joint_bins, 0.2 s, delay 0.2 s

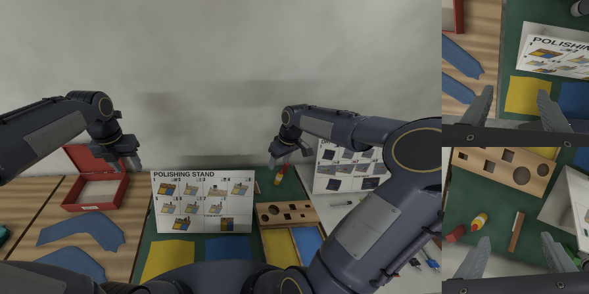R joints 4 21 4 94 -23 67 -15, 467 -266 290, -1 1 -100, -42 91 1, 64. L joints -10 8 -6 95 -20 79 8, 410 266 382, 0 0 -100, 0 -100 0, 55. Torso joints 595. Base. Camera 54 -6 811, 70 -5 -71, -7 -100 0

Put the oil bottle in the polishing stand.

137 140 129 120 124 122 100 149 128 128 128 128 128 128 128 129 128 128 128 128
